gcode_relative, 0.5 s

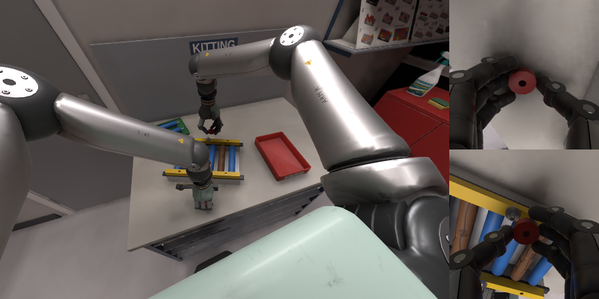R 659 -189 990, 0 0 -100, 4 -100 0, 25, tips 0 -20 145, 23 14 145, 0 23 147, -23 15 145. L 388 -62 871, 0 0 -100, 89 -45 0, 29, tips 0 22 146, 23 -16 146, 0 -25 148, -23 -16 146. Base. Head -23 49. Camera 128 -32 1479, 60 -26 -75, -40 -92 0

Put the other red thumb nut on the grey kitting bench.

T1 G91 G1 X0.7 Y-28.9 Z-10.7 A0.1 B0.2 C-46.4 S10.3
T1 M100 (thumb) 0.0 -1.7 1.1
T1 M100 (middle) 0.0 1.9 0.8
T1 M100 (ring) 0.0 1.1 0.0
T2 G91 G1 X0.0 Y1.1 Z18.4 A0.0 B0.0 C0.0 S52.0
T2 M100 (thumb) 0.0 11.9 -1.1
T2 M100 (index) 0.0 -15.4 1.1
T2 M100 (middle) 0.0 -10.0 -0.6
T2 M100 (ring) 0.0 -14.7 1.0
